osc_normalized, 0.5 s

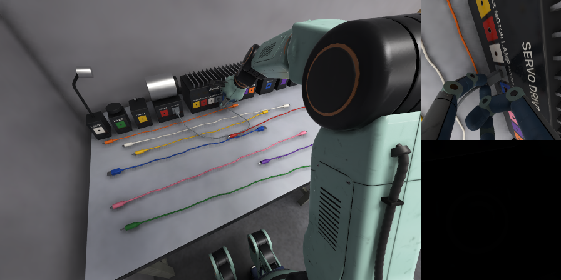R 623 -88 55, 54 14 -83, 65 -69 31, 16, tips 0 -15 148, -18 -10 95, -11 -4 142. Base. Camera 86 181 466, 62 -24 -74, -37 -93 0

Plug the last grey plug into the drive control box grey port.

[-0.045, 0.006, 0.005, 0.000, 0.000, 0.000, 1.00, 0.000, 0.000, 0.000, 0.000, 0.000, 0.000, 0.000, 0.000, 0.000, 0.000, 0.000, 0.000]
